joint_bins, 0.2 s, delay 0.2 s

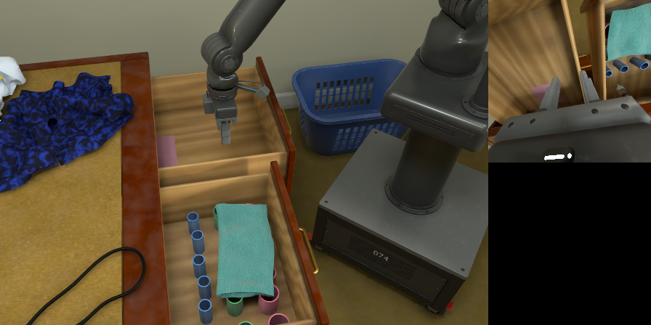R joints -51 47 6 90 -7 42 15, 415 522 213, 1 1 -100, -71 70 0, 40. Camera -87 1171 977, 39 -57 -73, -83 -56 0

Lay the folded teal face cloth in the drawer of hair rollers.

130 131 130 123 130 140 126 92
